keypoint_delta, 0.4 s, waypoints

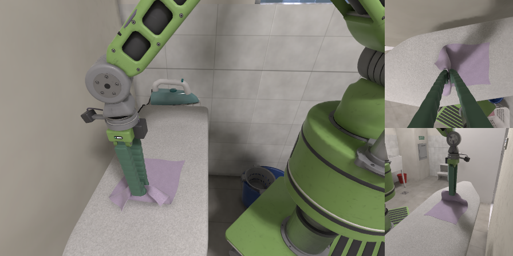R -152 458 352, 0 100 0, 10 0 99, 2. Camera 1426, 0 59 81, 100 0 0

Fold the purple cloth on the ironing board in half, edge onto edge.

R503497530500500495500500504
